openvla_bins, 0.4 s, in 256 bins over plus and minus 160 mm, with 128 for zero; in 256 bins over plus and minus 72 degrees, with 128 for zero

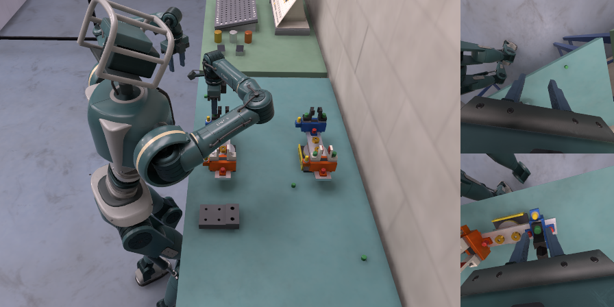R -61 -177 1506, -2 71 71, -1 -71 71, 34. L -219 -361 1607, -1 71 70, 68 -51 53, 47. Base. Camera 1110, 2 -71 -70

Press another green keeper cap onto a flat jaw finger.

157 124 79 127 134 131 78 128 128 128 128 128 128 108 128 128 128
